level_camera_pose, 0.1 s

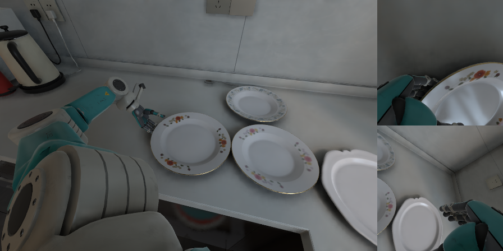R 272 105 139, 0 100 0, 85 0 53, 63, tips 10 -8 81, 14 69 82, 3 70 83, -8 70 80, -19 69 68. L -87 347 361, 96 20 -22, 19 -98 -6, 51, tips 9 -4 82, 14 -69 82, 3 -62 83, -8 -62 80, -18 -68 68. Head 58 45. Camera 395, 0 71 70, 100 0 0
R568526285500600500585500553063t500500500i500500500m500500500r500500500l500500500 L478587340596520478519402494051t500500500i500500500m500500500r500500500l500500500 E500500

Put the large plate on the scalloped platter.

L478587340595524479523403493045t500494500i500501500m500499500r500499500
